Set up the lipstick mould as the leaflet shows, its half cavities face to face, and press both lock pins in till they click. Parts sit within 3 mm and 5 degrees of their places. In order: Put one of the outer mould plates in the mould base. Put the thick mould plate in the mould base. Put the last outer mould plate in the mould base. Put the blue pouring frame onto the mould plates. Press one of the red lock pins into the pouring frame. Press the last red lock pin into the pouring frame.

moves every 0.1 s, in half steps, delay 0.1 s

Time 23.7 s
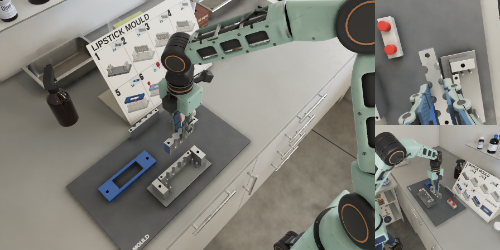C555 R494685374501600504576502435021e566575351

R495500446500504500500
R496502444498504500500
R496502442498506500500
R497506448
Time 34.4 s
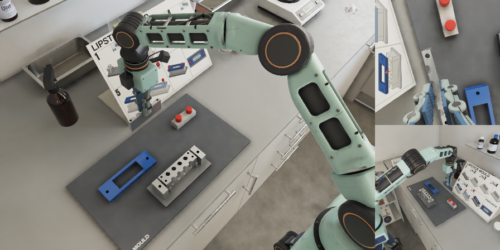C555 R468686396501600504573503432012e546596362

R539498445
R539500443498502498500
R539498443e532464483
R537498445
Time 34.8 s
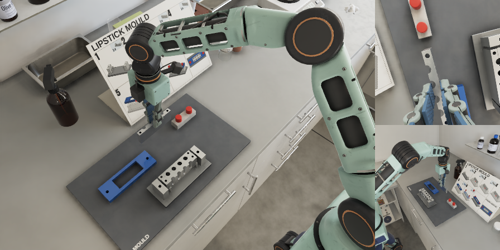C555 R476686383501600504573502431012e554586357

R537500445
R535500442
R538500441
R539500441
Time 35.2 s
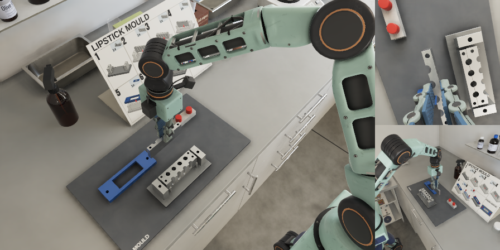C555 R484686371501600504573502431012e560578351

R541500441500502500500
R543498446
R538502449
R530508455
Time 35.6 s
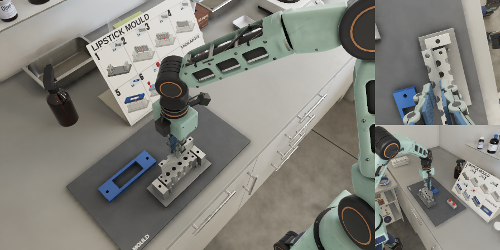C555 R493686358500600505572503431012e566571342

R519516471
R509518488
R502512498
hold
